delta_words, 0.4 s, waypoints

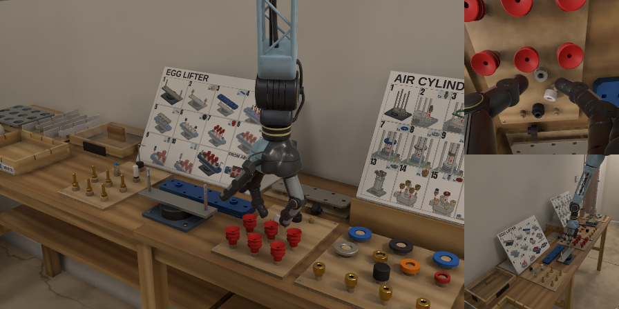R 88 543 1038, 0 100 0, -73 0 69, 36, tips 0 -31 176, 30 122 159, 0 29 178, -30 122 159. Base. Camera 1381, 0 36 93, 100 1 0

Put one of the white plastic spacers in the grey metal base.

R right 1 down 28 away 2 open 1t500500500i500503498m500500500r500503498 B500500500
